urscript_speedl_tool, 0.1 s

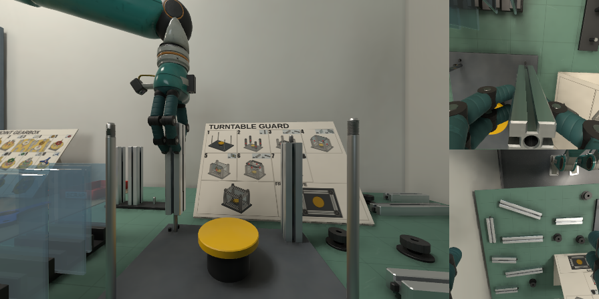R 451 -254 70, 0 100 0, -100 0 10, 126, tips 0 -75 146, 12 74 147, -12 74 147. L -98 -8 292, 1 100 1, 11 -1 99, 16, tips 0 17 144, 12 -16 146, -12 -16 146. Base. Head 6 0. Camera 175, 0 0 100, 100 0 0

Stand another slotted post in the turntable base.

speedl(in_tool([0.000, 0.000, 0.000, 0.00, 0.00, 0.00]), a=5) # right
rq_move(0) # right
set_thumb([0.000, 0.000, 0.000]) # right
set_index([0.000, 0.000, 0.000]) # right
set_middle([0.000, 0.000, 0.000]) # right
speedl(in_tool([0.000, 0.000, 0.024, 0.00, 0.00, 0.00]), a=5) # left
rq_move(252) # left
set_thumb([0.000, 0.000, 0.000]) # left
set_index([0.000, 0.000, 0.000]) # left
set_middle([0.000, 0.000, 0.000]) # left
set_base([0.000, 0.000, 0.00])
set_head([0.00, 0.00])
